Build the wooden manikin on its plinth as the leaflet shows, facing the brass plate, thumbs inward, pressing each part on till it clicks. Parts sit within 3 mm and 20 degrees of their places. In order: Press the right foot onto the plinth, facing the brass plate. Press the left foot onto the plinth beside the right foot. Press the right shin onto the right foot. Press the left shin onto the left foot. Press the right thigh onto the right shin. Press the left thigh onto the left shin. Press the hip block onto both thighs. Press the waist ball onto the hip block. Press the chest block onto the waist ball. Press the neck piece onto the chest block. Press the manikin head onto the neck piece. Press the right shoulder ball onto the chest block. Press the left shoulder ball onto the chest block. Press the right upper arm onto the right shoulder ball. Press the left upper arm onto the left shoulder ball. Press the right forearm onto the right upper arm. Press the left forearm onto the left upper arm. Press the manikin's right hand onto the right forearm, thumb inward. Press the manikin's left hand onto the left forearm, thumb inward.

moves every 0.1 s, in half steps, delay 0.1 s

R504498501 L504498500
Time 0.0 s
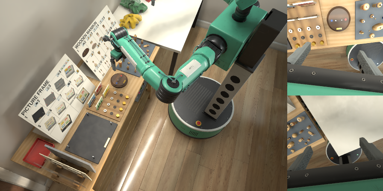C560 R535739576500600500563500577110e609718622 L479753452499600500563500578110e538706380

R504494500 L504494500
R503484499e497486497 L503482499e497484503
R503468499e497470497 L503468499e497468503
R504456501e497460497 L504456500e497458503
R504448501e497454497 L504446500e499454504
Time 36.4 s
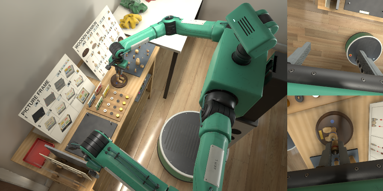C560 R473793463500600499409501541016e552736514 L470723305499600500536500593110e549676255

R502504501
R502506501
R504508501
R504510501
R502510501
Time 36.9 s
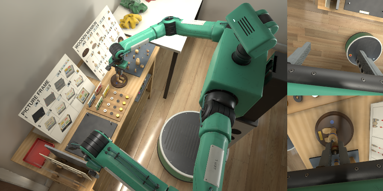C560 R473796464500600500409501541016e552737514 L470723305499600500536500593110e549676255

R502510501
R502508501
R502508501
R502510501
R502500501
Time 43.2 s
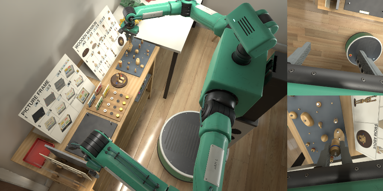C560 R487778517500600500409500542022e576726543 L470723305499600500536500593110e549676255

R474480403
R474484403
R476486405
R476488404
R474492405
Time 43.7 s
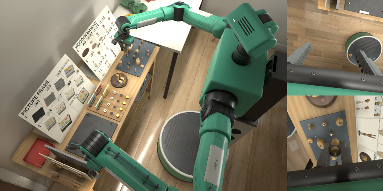C560 R480774492500600500409500541022e564726533 L470723305499600500536500593110e549676255

R474496405499500502500
R476500405
R476508410
R479514419
R488520446
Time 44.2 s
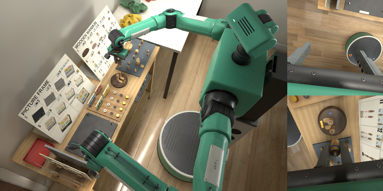C560 R471774463500600500409500541022e548728514 L470723305499600500536500593110e549676255

R493524472
R499514491
hold
hold
hold
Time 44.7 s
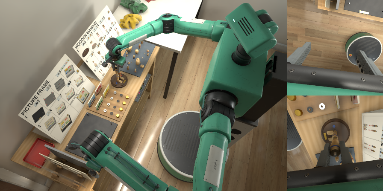C560 R470778457500600500409500541022e547730511 L470723305499600500536500593110e549676255

R504500501
R504504501
R504508501
R504508501
R504506501
R502506501
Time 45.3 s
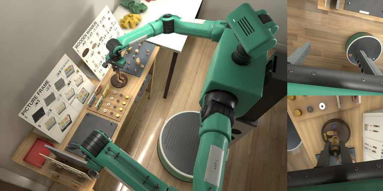C560 R470780457500600500409500541022e547730511 L470723305499600500536500593110e549676255

R502506501
R502506501
R502506501
R504508501
R502508501
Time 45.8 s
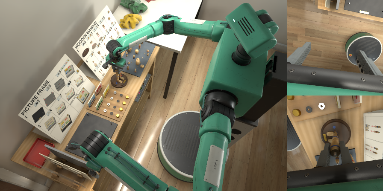C560 R470782457500600500409500541022e547731511 L470723305499600500536500593110e549676255

R502510501
R502498501
hold
hold
hold
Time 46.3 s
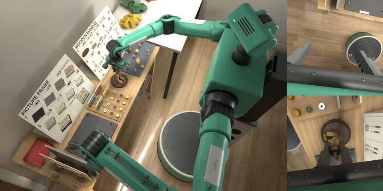C560 R470782457500600499409500541022e547731511 L470723305500600500536500593110e548676255

hold
hold
R504498501500500500514
R504498501500500500510
hold
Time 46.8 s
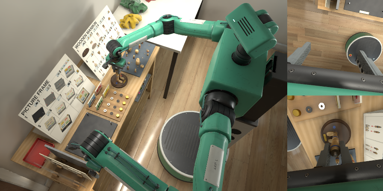C560 R470782457500600499409500541032e547731511 L470723305499600500536500593110e549676255

R502498501
R502484501
R502460501
R502444507498500499504
R504444523
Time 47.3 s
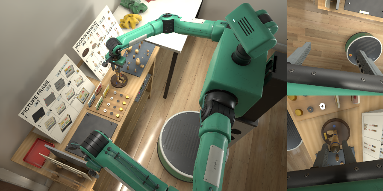C560 R470775457500600499409500541036e547728512 L470723305499600500536500593110e549676255

R506466547
R509500574
R509532589
R509550591
R508560582
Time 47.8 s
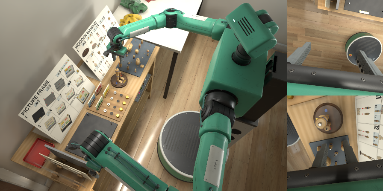C560 R471776475500600499409501541036e552727520 L470723305499600500536500593110e549676255

R508564571
R508558554
R505544532
R503528516
R502512505
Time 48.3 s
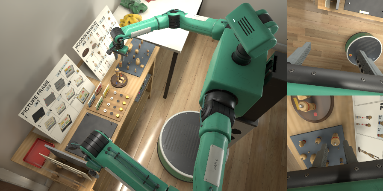C560 R472791489500600499409501541036e559733525 L470723305499600500536500593110e549676255

hold
hold
R504516501
R504536500501500503500
R504544500
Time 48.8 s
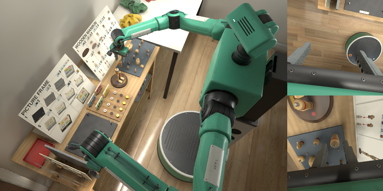C560 R472795489500600499409501541036e559734525 L470723305499600500536500593110e549676255

R502540501
R502526501
R502508501
R502498501
R504498501500500500464
hold
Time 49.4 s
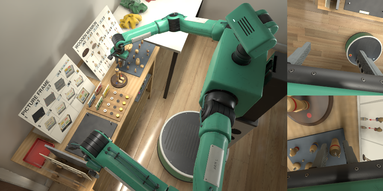C560 R472802489499600499409500541036e560738524 L470723305499600500536500593110e549676255

R502498501
hold
hold
hold
R503474499
R503450493
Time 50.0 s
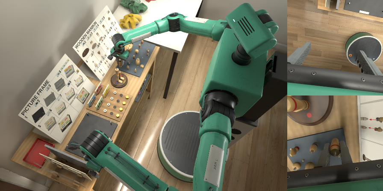C560 R472802489500600499409500541022e560738524 L470723305499600500536500593110e549676255

R504430472
R504424450
R503426435
R504436427
R503448429
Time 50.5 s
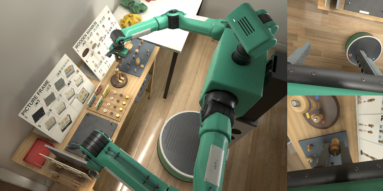C560 R473785479499600499409500541022e556732523 L470723305499600500536500593110e549676255

R504464433
R503488452
R503506474
R504508491
hold
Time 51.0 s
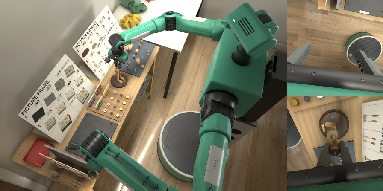C560 R473778464500600500409500541022e551730517 L470723305499600500536500593110e549676255

hold
R502498501500502500500
hold
hold
hold
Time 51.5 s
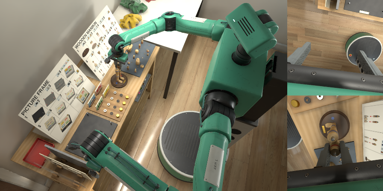C560 R473779463500600499409500542022e551730516 L470723305499600500536500593110e549676255

R504502501
R502506501
R502508501
R502508501
R504510501
R504510501
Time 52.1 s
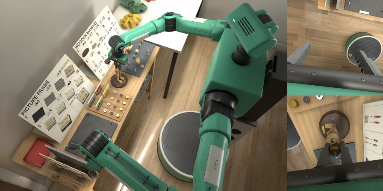C560 R473781463500600500409500542022e551731516 L470723305499600500536500593110e549676255

R502510501
R502508501
R502508501
R502510501
R502500501
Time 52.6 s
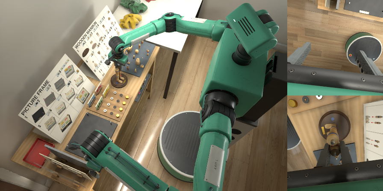C560 R473782463500600500409500542022e551732516 L470723305499600500536500593110e548676255

hold
hold
hold
hold
hold
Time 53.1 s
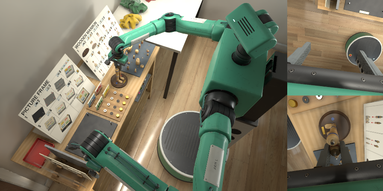C560 R473782463500600499409500542022e551732516 L470723305499600500536500593110e549676255

R502500501500500500515
R502500501499500502509
R504496501
R504472501
R502448501
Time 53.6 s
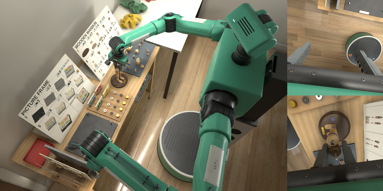C560 R473782463499600499409500542031e551731517 L470723305499600500536500593110e549676255

R502436501
R505436504498498499480
R516462519
R533494538500496500500
R549524557500494500500
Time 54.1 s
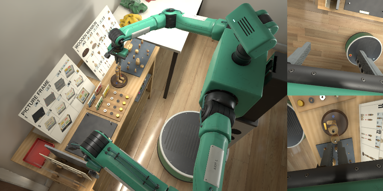C560 R475769466499600499409500541011e553727522 L470723305499600500536500593110e549676255

R558542569500494500500
R561550572500494500500
R560552569500492500500
R558556569499492497500
R556560568499494497500
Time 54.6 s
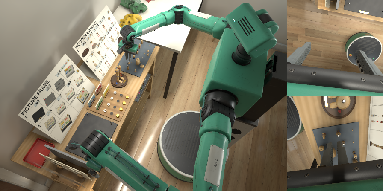C560 R490781485499600499406500534011e572733537 L470723305499600500536500593110e549676255

R552560562500494500500
R547560556500494500500
R535550539500494500500
R520538520
R510520508
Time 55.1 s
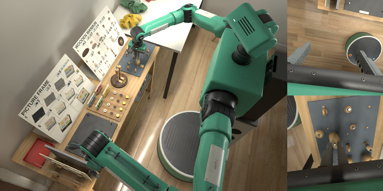C560 R502797499500600498404500529011e585737544 L470723305499600500536500593110e549676255

R503506503
hold
hold
R502504501
R501512503502500501500
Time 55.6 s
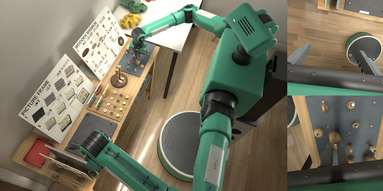C560 R502799500500600499404500529011e585738544 L470723305499600500536500593110e549676255

R501514503
R502510501
R502506501
R502502501
hold
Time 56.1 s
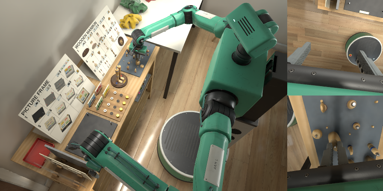C560 R502802500500600500404500529011e585739543 L470723305499600500536500593110e549676255

R502500501500500500489
hold
R502498501
hold
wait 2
R499478497
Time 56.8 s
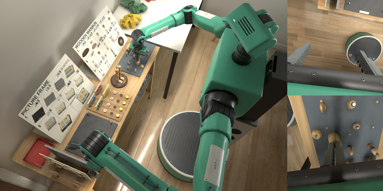C560 R502802500500600500404500529004e585739543 L470723305499600500536500593110e549676255

R495456492500504500500
R483440477500508500500
R472430460500510500500
R463426452500512500500
R459428449500512500500
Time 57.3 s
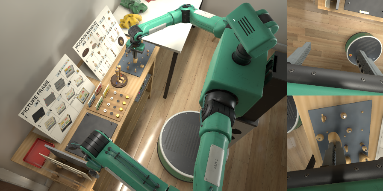C560 R495786491500600500407500536004e576734540 L470723305499600500536500593110e549676255

R459428444500514500500
R457428443499514502500e437470462
R457432443499514502500
R457436443500514500500
R454440440500514500500
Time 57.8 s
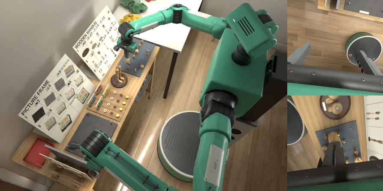C560 R484769477500600499412500547004e563728531 L470723305499600500536500593110e549676255

R453446438499514502500
R459466444499514502500
R466488453499512502500
R479510471497508503500
R490522486494506504500
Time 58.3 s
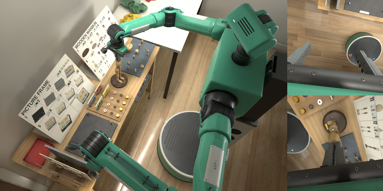C560 R472761461499600499419500558004e548723516 L470723305499600500536500593110e549676255

R499518497494504504500
hold
R504498501
hold
hold
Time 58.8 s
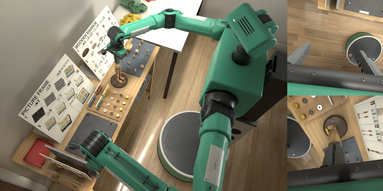C560 R471763461497600496420500560004e549725516 L470723305499600500536500593110e549676255

R504502501500502500500
R504506501
R504508501
R504508501
R504506501
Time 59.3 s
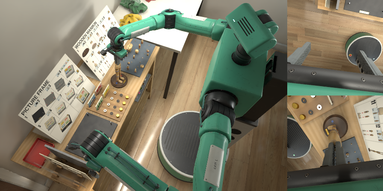C560 R472765461497600496421500561004e549726516 L470723305499600500536500593110e549676255

R502508501
R502512501
R502514501501500498500
R502498501500500500500
R502498501500500500500
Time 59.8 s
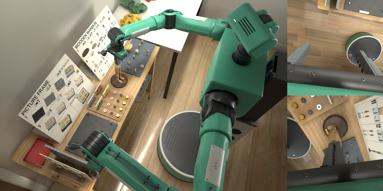C560 R472765461497600496421500561004e549726516 L470723305499600500536500593110e548676255

hold
hold
hold
hold
R502488501500500500500
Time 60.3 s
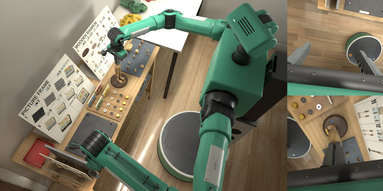C560 R472765461497600497421500561004e549726516 L470723305499600500536500593110e549676255

R502480501500496500500
R504482501500470500500
R504492501500442500500
R504498501500424500500
R503498499501416498500
